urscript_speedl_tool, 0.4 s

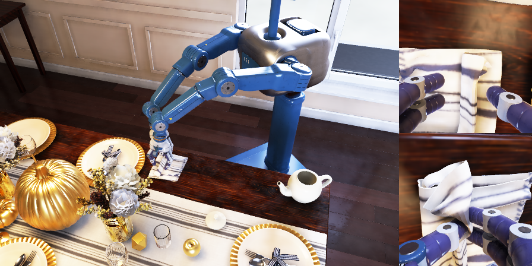R -190 1185 1128, 22 93 -31, 93 -29 -21, 0, tips 0 -5 147, 12 8 148, -12 7 148. L -206 1163 1045, -8 99 -12, -97 -4 26, 42, tips 0 30 145, 12 -29 147, -12 -29 146. Camera 1220, -1 68 73, 100 2 0

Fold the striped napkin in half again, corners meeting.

speedl(in_tool([0.001, 0.000, 0.000, 0.00, 0.00, 0.00]), a=5) # right
rq_move(255) # right
set_thumb([0.000, 0.000, 0.000]) # right
set_index([0.000, 0.000, 0.000]) # right
set_middle([0.000, 0.000, 0.000]) # right
speedl(in_tool([0.001, 0.001, -0.001, 0.00, 0.00, 0.00]), a=5) # left
rq_move(170) # left
set_thumb([0.000, 0.000, 0.000]) # left
set_index([0.000, 0.000, 0.000]) # left
set_middle([0.000, 0.000, 0.000]) # left
